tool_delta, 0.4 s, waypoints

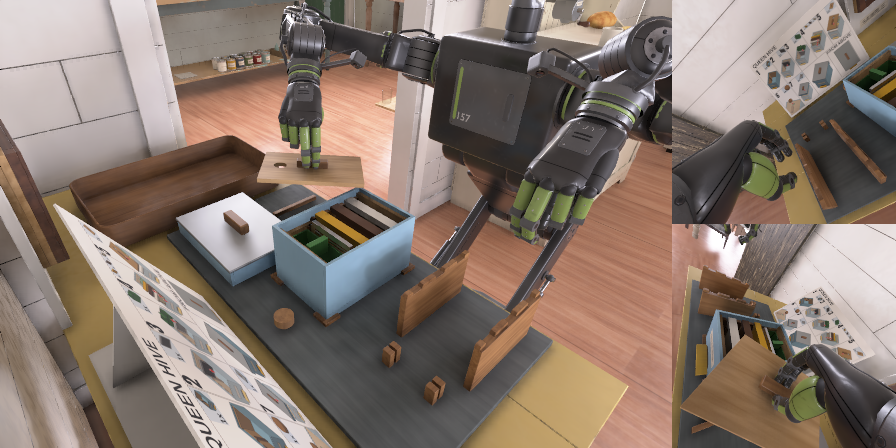R -46 361 730, -2 99 -11, 0 -11 -99, 14, tips 15 31 125, 24 59 126, 7 60 125, -10 42 56, -22 42 51. L 255 310 439, 0 100 -1, 75 0 66, 22, tips 15 -29 124, 24 -66 125, 6 -65 125, -10 -40 66, -21 -39 60. Base. Camera 549, 0 57 82, 100 0 0

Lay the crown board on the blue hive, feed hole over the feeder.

R537578507495504449486t501512497i499493498m500495498r500500500l501500500 L500500500500500500501t500500500i500500500m500500500r500500500l500500499 B500500500
